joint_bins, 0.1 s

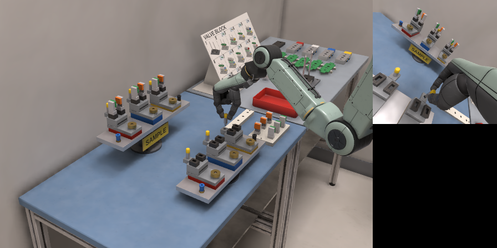R joints 34 11 106 12 -81 -18, 566 -256 1018, 0 -1 -100, 97 -24 0, 0, tips 19 41 148, 22 67 150, 8 53 76, -13 51 68. Torso joints 805. Base. Camera 228 1074 1763, 29 -82 -50, -94 -34 0

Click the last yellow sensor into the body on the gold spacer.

128 128 128 128 128 128 0 128 128 128 128 128 128 128 128 128 128 128 128 128 128 128 128
